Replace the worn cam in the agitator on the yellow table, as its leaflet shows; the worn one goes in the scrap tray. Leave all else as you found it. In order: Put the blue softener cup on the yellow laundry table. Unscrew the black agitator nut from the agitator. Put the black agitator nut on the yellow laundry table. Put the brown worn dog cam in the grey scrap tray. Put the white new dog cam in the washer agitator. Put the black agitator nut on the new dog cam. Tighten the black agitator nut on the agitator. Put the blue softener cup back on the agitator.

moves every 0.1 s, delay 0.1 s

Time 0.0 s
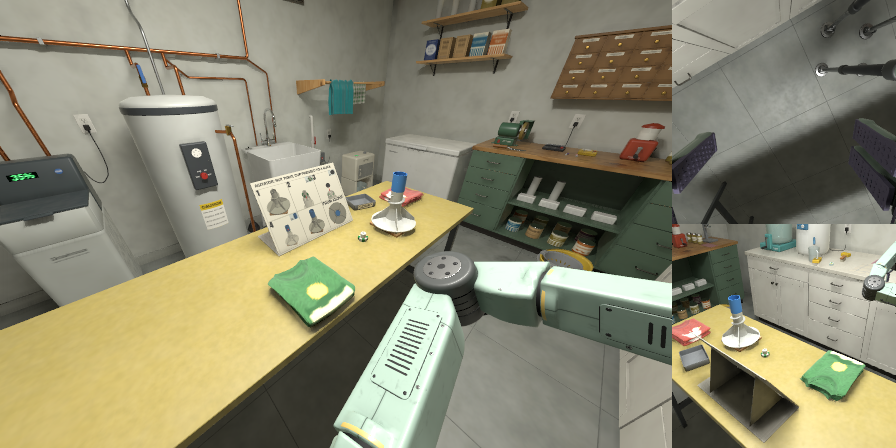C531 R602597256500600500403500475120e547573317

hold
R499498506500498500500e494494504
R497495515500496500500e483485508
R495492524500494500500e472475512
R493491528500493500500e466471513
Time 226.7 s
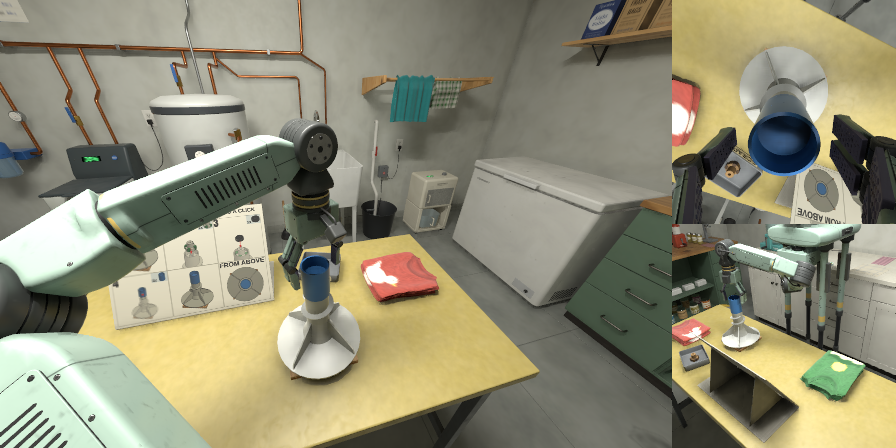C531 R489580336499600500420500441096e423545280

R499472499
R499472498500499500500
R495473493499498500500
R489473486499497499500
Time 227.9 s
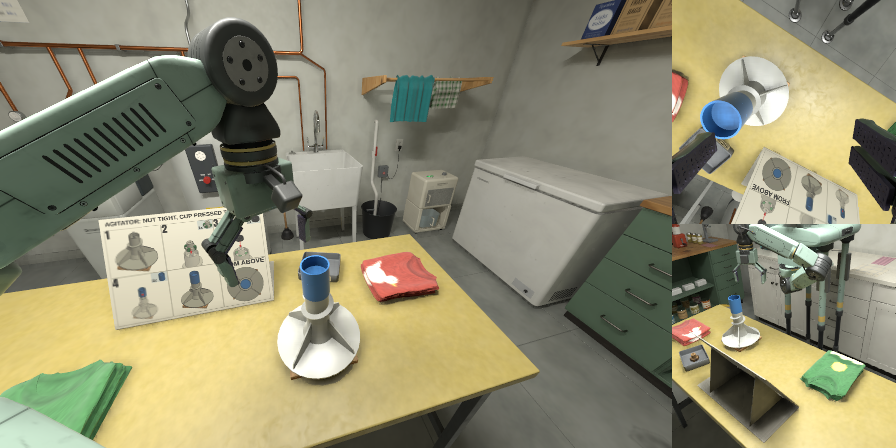C531 R473558317501600500428501430120e419540261

R481498480500496501500e497497468
R487499487500497500500
hold
R499501499499500500500
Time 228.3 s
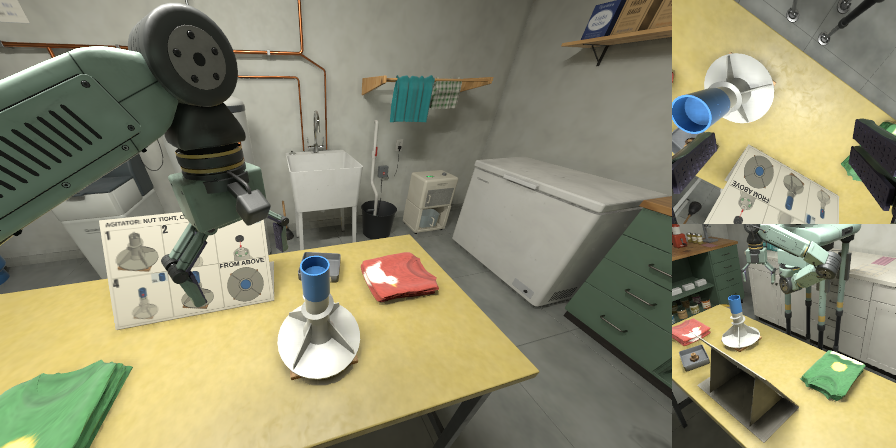C531 R466558310501600500432501426120e417541249

hold
R500500500
hold
hold
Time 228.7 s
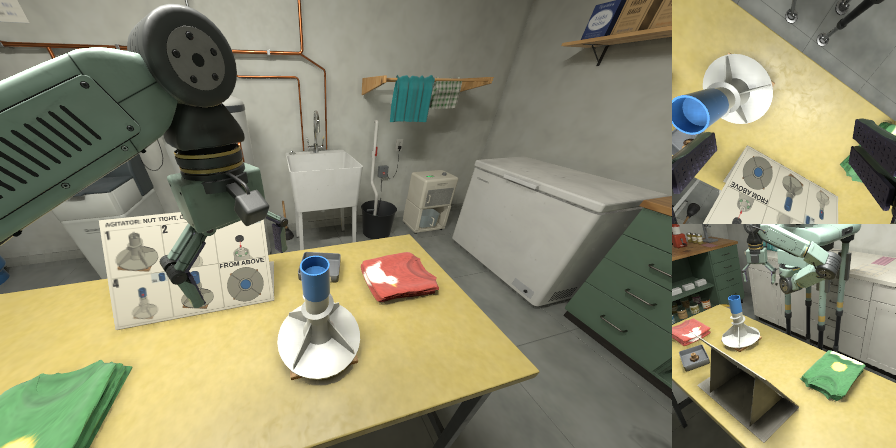C531 R466558310500600499432500427120e417541249

hold
hold
hold
hold
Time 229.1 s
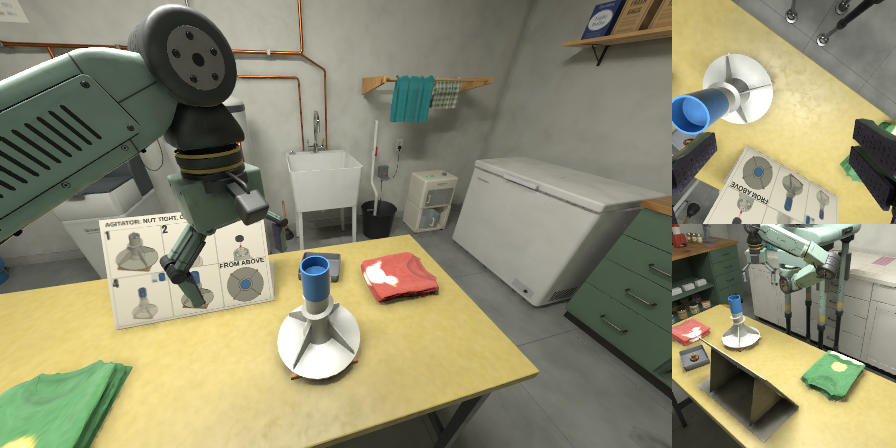C531 R466558310500600499432500427120e417541249

hold
hold
hold
hold
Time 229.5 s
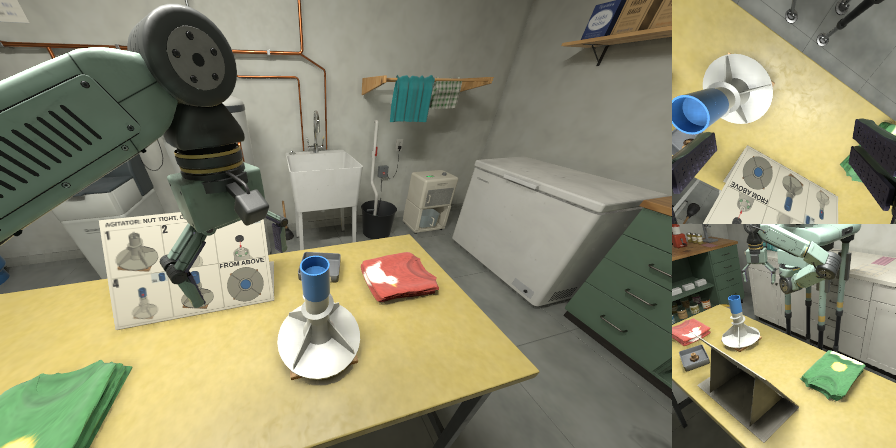C531 R466558310500600499432500427120e417541249

done
